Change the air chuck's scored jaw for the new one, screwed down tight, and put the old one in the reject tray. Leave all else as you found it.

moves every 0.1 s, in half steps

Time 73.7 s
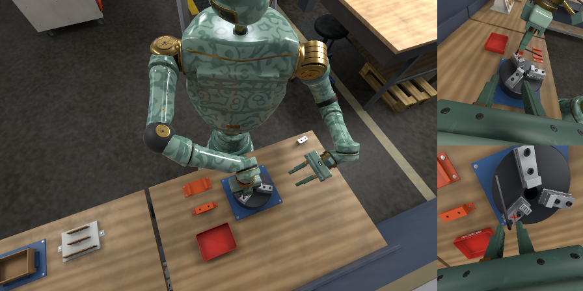C563 R526722302506599487596498527022e457638322 L572710313420550467462500593042e619698401

R499524502
R499518502
R500508500
hold
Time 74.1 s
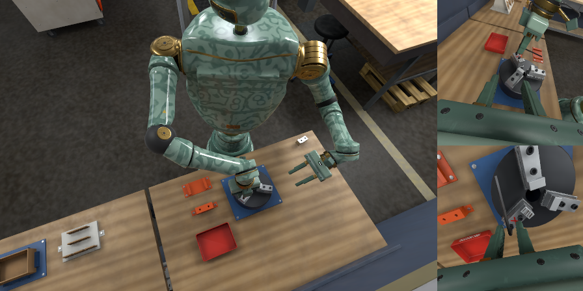C563 R526726302506599488596497527022e457641322 L572710313420550467462500593042e619698401

hold
R500500500500500500478
hold
hold
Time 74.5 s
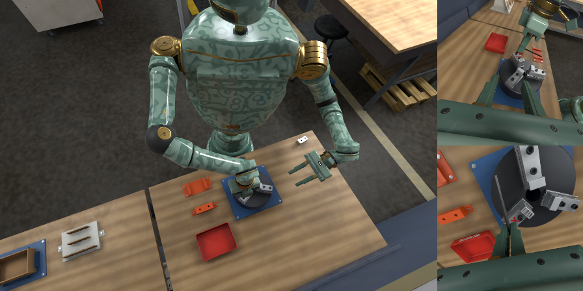C563 R526726302506599488596497527005e457641322 L572710313420550467462500593042e619698401

hold
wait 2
R499498502502484501500
R497498500503464503500
R496498499506436505500
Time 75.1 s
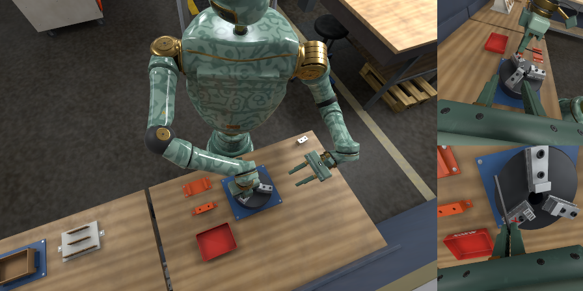C563 R525726302507599491589498545005e456642322 L572710313420550467462500593042e619698401

R495498496507412508500
R497498495507400508500
R497498495505396509500
R498498493502394510500
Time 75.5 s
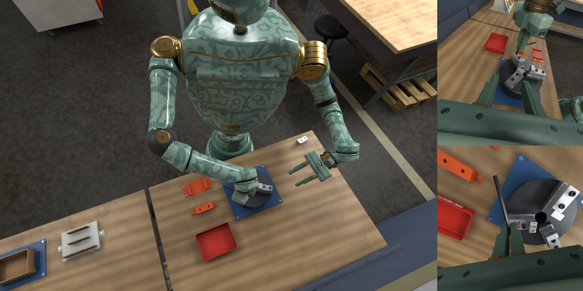C563 R525725301504600499535499593005e456646323 L572710313420550467462500593042e619698401

R498500493501394508500
R501500493499396504500
R501500493499394502500
R502500494500394500500
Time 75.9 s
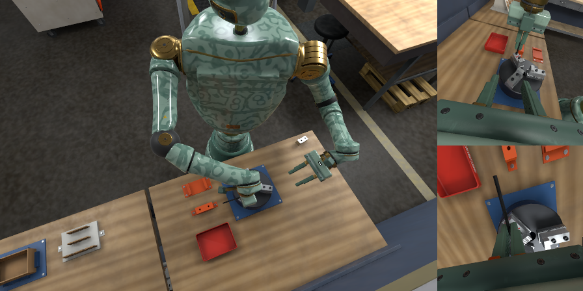C563 R525725299502600501459500591005e458650323 L572710313420550467462500593042e619698401

R502500494500396500500e506512502
R504500495498394499500
R505500497498394499500
R507500498500396500500
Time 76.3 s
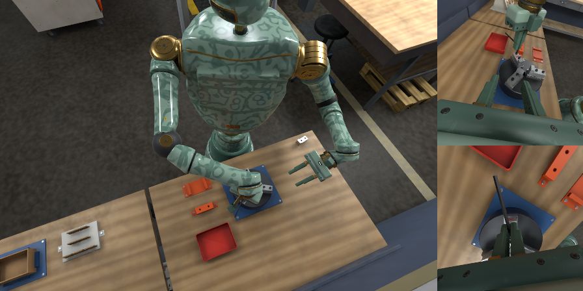C563 R526725298502600501407501536005e459654324 L572710313420550467462500593042e619698401

R507500498500404500500
R506498499498424499500
R503498500498450499500
R500500500500476500500
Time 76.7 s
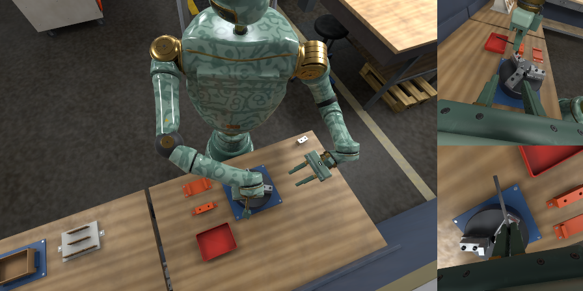C563 R527725298502600501401502487005e460656325 L572710313420550467462500593042e619698401

R500500500500492500500
hold
hold
R500498500500504500500 L502494494487508494500
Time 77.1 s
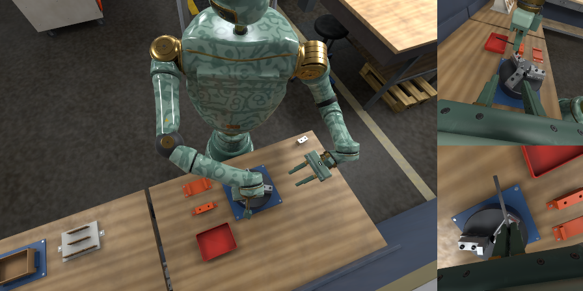C563 R527725298502600501401502486005e460656325 L572710313420550467463501593042e619698401

R498498499500510500500 L506490487473516486500
R498496499500512500500 L505486478455526476500
R497492500498514499500 L501482473438534468500e481514469
R499484502498516499500 L493484471431540465500e471520466
